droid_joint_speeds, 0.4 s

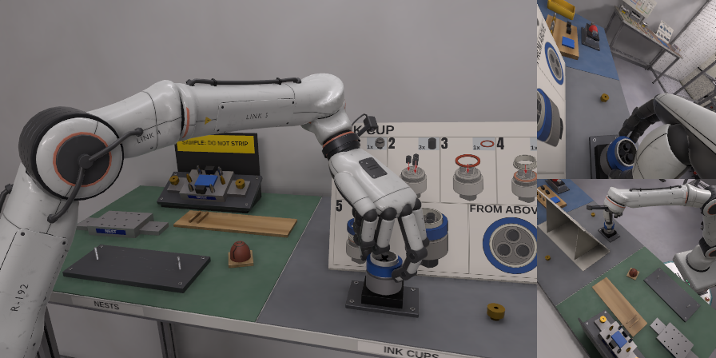R joints 13 24 71 -70 105 62, 626 -267 960, 0 0 -100, -26 -97 0, 56, tips 21 27 177, 34 104 178, 8 105 178, -14 61 80, -31 60 72. Torso joints 326. Camera -6 -560 1350, 72 62 -33, 64 -77 -6

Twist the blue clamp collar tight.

[0.10, -0.45, 0.61, 0.52, -1.15, -0.49, 0.52, 0.000, -0.012, 0.000, 0.000, 0.014, 0.000, 0.000, 0.012, 0.001, 0.001, -0.002, 0.004, 0.001, -0.007, 0.010, 0.000]
